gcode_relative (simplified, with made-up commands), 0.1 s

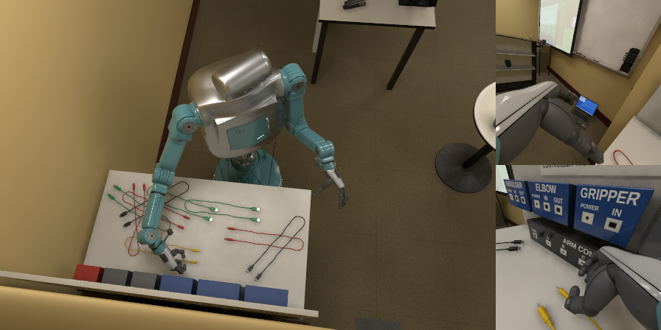R 501 -479 62, 12 54 -83, 98 -22 0, 13, tips 17 27 106, 17 67 107, 6 43 74. L 530 197 200, 53 -62 -58, -76 -65 0, 96, tips 15 12 123, 21 -106 124, 4 -106 125. Base. Camera 861 -245 1781, -37 11 -92, 39 92 -4

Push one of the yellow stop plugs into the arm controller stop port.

T1 G91 G1 X0.2 Y0.0 Z-1.4 A0.0 B0.0 C0.0 S13.9
T2 G91 G1 X0.0 Y0.1 Z-1.3
